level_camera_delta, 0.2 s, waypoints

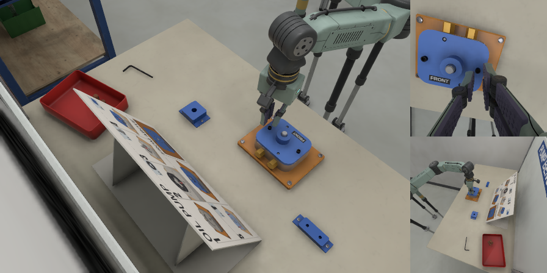R 160 667 521, -1 100 -1, -81 0 59, 13. Base. Camera 766, -1 82 57, 100 1 0

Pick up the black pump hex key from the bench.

R458465528485434521500 B500500500
